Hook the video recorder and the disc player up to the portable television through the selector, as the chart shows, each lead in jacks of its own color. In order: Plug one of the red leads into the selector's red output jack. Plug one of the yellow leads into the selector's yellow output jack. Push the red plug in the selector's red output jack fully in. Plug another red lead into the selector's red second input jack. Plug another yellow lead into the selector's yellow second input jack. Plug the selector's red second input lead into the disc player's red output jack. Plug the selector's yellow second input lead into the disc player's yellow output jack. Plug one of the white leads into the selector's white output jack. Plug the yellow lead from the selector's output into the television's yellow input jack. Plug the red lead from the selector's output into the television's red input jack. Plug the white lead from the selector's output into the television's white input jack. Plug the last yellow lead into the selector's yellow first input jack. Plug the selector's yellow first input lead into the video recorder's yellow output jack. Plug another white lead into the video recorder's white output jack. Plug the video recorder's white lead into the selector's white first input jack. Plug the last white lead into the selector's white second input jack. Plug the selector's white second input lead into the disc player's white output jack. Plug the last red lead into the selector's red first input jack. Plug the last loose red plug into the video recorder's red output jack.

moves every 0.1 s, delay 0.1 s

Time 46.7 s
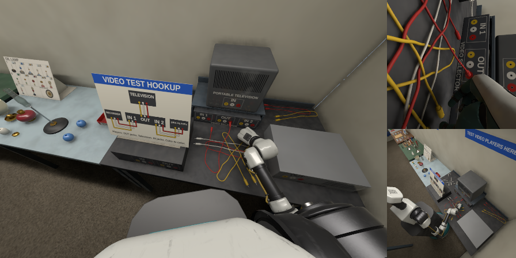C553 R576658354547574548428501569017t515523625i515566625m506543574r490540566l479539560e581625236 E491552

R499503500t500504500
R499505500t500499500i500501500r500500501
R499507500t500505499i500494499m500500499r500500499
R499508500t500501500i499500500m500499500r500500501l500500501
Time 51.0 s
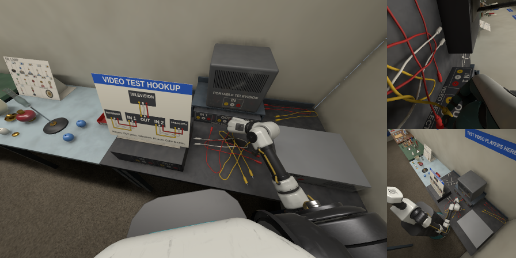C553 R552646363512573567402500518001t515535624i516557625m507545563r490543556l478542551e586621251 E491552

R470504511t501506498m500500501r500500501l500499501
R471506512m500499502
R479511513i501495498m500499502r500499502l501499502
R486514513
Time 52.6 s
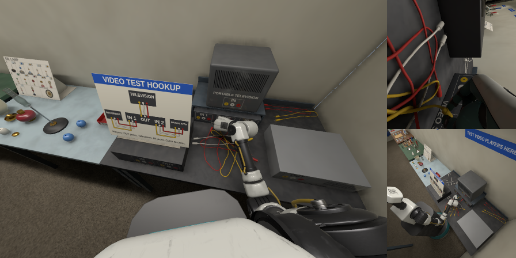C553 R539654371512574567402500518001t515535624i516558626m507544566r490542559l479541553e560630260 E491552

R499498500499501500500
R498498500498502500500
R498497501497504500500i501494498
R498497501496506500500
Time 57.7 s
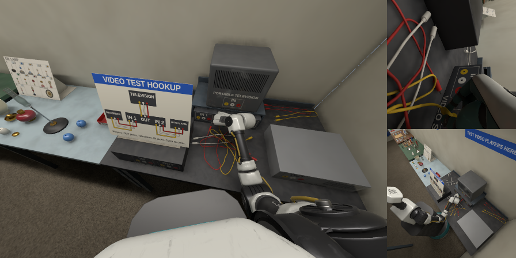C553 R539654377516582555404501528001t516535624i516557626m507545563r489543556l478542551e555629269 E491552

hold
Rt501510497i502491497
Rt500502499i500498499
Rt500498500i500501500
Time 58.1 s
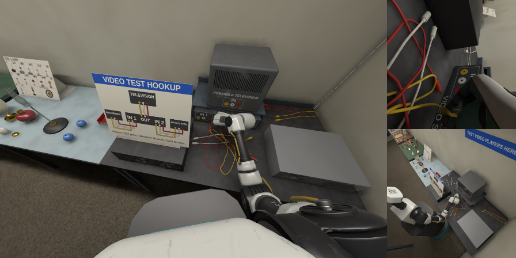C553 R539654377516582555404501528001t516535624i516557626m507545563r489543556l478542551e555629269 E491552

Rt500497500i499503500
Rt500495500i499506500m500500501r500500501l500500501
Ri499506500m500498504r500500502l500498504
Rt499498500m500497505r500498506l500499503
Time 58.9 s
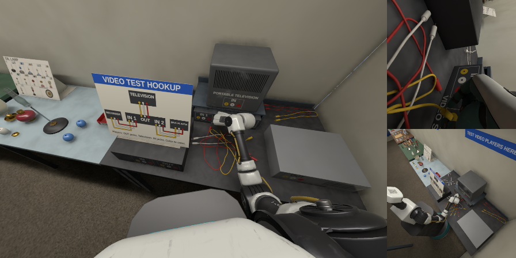C553 R539654377517582555404501528010t515529624i515564626m506544569r490542562l478540557e555629269 E491552

Rm500500502
Rm500500502r500500501l501500501
Rm500500502r500500501
Rm500500502
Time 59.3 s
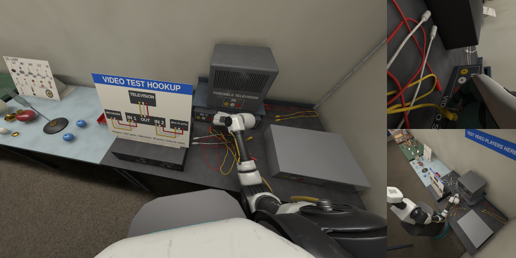C553 R539654377517582555404501528009t515530624i515564626m506543572r490541564l478540558e555629268 E491552

Rr500499501l500499501
R500500499
R501501499
R501501498
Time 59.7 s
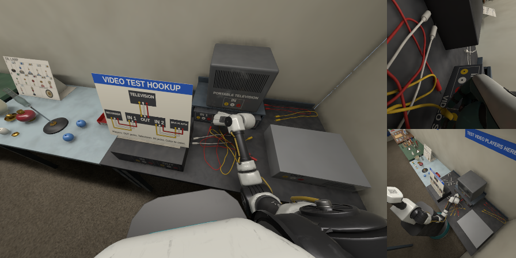C553 R539654377517582555404501528009t515530624i515564626m506543574r490540566l478539559e555629268 E491552

R500500498
hold
hold
hold
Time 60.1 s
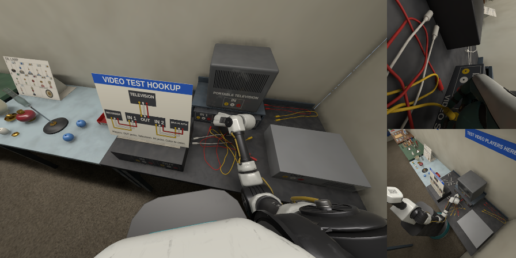C553 R539655376517582555404501528009t515530624i515564626m506543574r490540566l478539560e556629268 E491552

R499498499
R499497499
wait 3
Rt500505500i501494500
hold
Rt500505500i501494500
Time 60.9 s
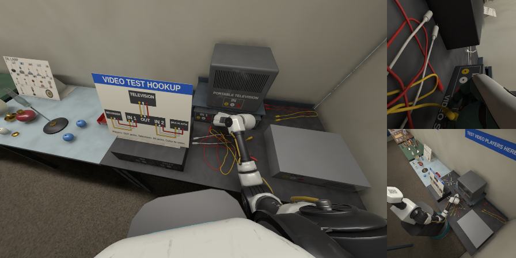C553 R539655376517582555404501528007t515531625i516563626m506543574r490540566l478539560e556629268 E491552

Rt500505500i500494500
Rt500504498i500495498
Rt500508497i501491496m500500498r500500498l501501498
Rt501510496i502490495m500500497r500500497
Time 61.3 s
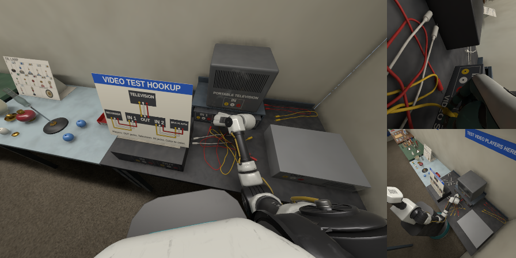C553 R539655376517582555404501528002t515534625i516558626m506543574r490540566l478539560e556629268 E491552

Ri502491497m500500497l501501497
Rt501510497i501490497m500500497r500500497
Ri501490497m500500497r500500497l500500498
Rm500500497r500500497l500500498
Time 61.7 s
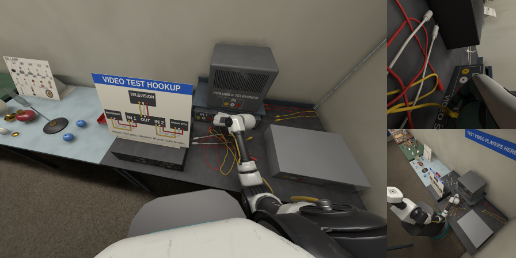C553 R539655376517582555404501528000t515535624i516558625m506543570r490540562l479540556e556629268 E491552

hold
Rm500500497r500501497l500501498
Rt502512497i502488496m500500497l500501498
R499498500t503516495i503484494m500500497r500501498l500501498
R498497501t502517494m500501498r500501498l500501498
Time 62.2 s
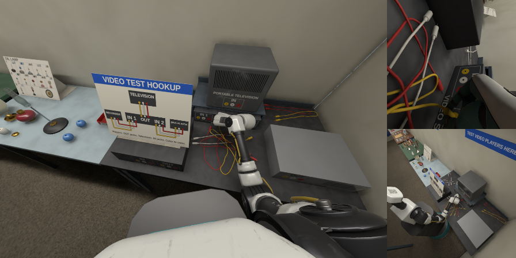C553 R539655376517582555404501528000t515535624i516557625m506544565r490541558l478541553e556629268 E491552

Rt502517494i503483493m500501498
R498497502r500501499
hold
hold
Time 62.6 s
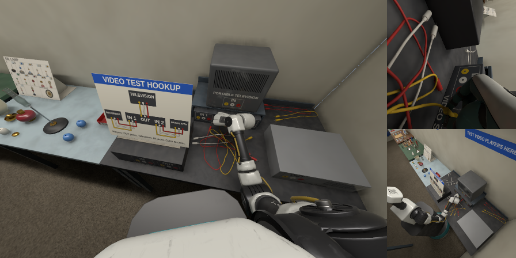C553 R539655377517582555404501528000t516535624i517557625m506545563r490542556l478542551e555629269 E491552

hold
hold
hold
R499498502
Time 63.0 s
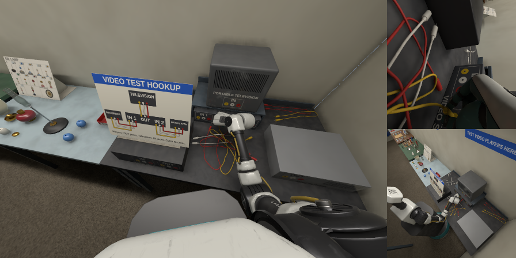C553 R539655377517582555404501528000t516535624i517557625m506545563r490542556l478542551e555629269 E491552

R500498503
hold
hold
hold
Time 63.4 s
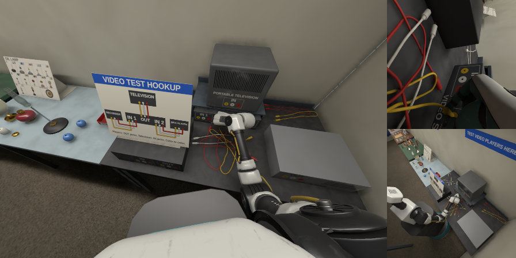C553 R539655378517582555404501528000t516535624i517557625m506545563r490542556l478542551e555628269 E491552

R499498502
hold
R499498503
R500498503
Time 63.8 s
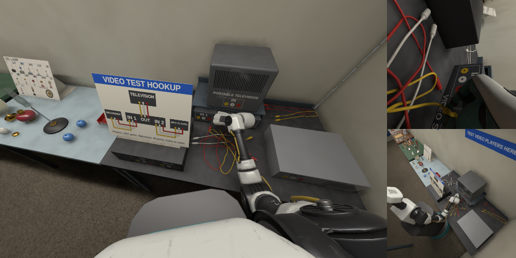C553 R539655378517582555404501528000t516535624i517557625m506545563r490542556l478542551e555628270 E491552

hold
hold
hold
R500499503
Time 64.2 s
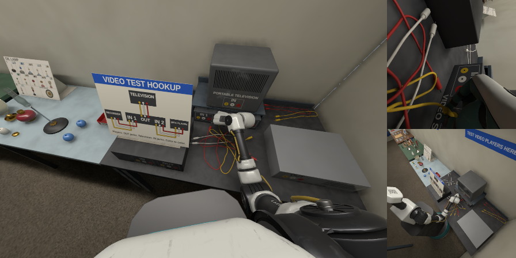C553 R539655378516582555404501528000t517535624i517557625m506545563r490542556l478542551e555628270 E491552

hold
R500498504
R501498505
hold
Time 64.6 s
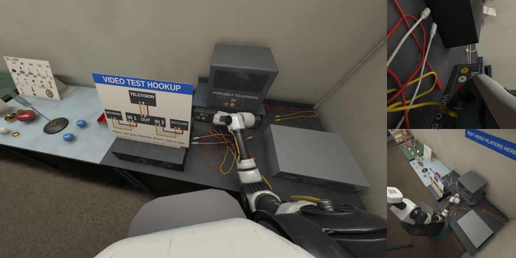C553 R539655379516582555404501528000t517535624i517557625m506545563r490542556l478542551e555628271 E491552

R501498504
hold
hold
hold
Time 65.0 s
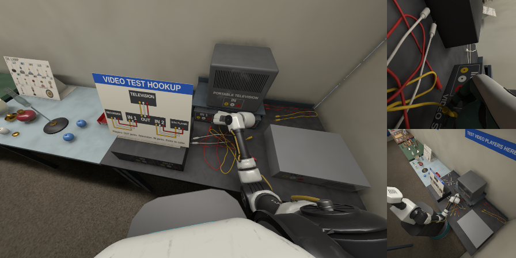C553 R539655379516582555404501528000t517535624i517557625m506545563r490542556l478542551e555628271 E491552

R501497504
Rt499517494i502484494r500501499
R501496505
hold
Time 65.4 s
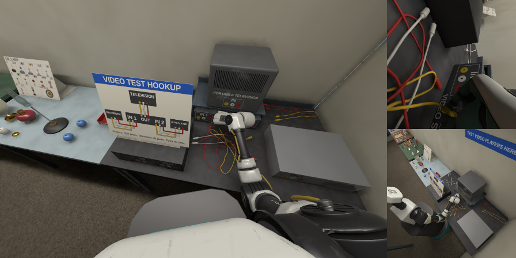C553 R540654379516582554404501528000t517535624i518557625m506545563r490543556l478542551e556628271 E491552

hold
hold
hold
hold
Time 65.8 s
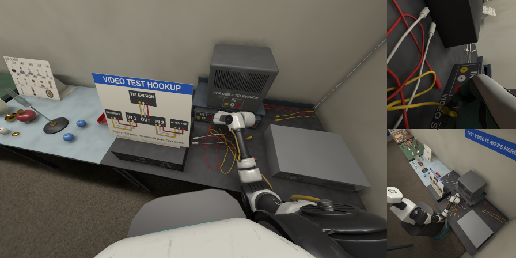C553 R540654379516582554404501528000t517535624i518557625m506545563r490543556l478542551e556628271 E491552

R500497504
hold
R500496505
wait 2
R500497505501500500500
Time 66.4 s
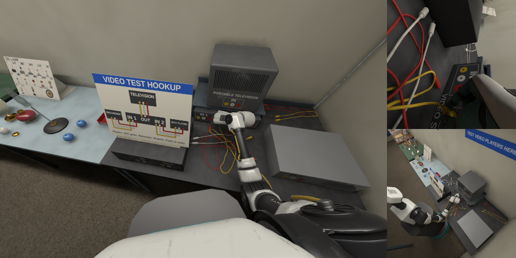C553 R540654379516582554404501528000t518535624i518557625m506545563r490543556l478542551e555628271 E491552

hold
hold
hold
hold
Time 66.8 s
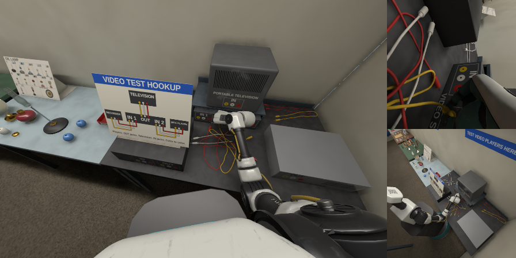C553 R540654379516582554404501528000t517535624i518557625m506545563r490543556l478542551e555628272 E491552

R500497503
R501497504
Rt498518494
R501497505
hold
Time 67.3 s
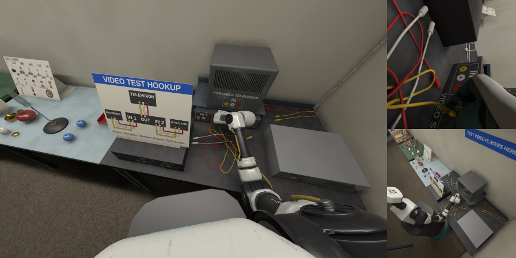C553 R540654380516582554404501528000t517536624i518557626m506545563r490543556l478542551e556627272 E491552

hold
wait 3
R500497505
hold
hold
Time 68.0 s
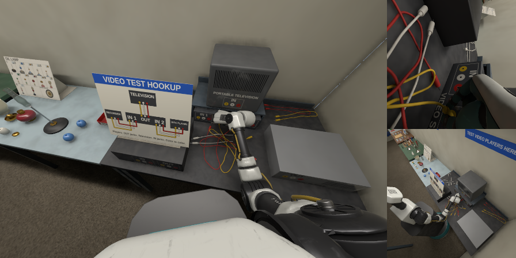C553 R540654380516582554404501528000t517536624i518557626m506545563r490543556l478542551e556627272 E491552

hold
R500497503
R500497501
R500497500
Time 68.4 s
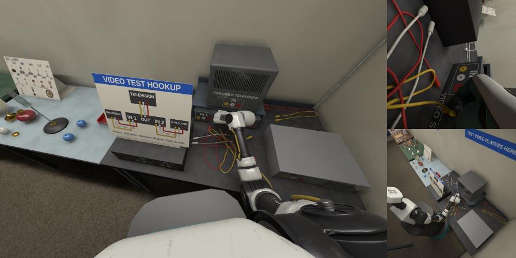C553 R540654380516582554404501528000t517536624i518557626m506545563r490543556l478542551e556627272 E491552

R499497499
R499497497
R499497496
hold
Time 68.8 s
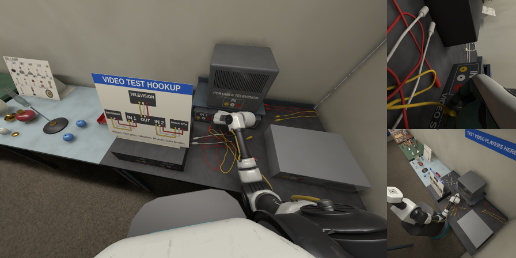C553 R540654379516582555404501528000t516536624i518557626m506545563r490543556l478542551e555628270 E491552

hold
Rt500512496i501487495
Rt500504499i500495499
Rt500499500i500501500
Rt500497500i500503500
Rt500495500i500504500
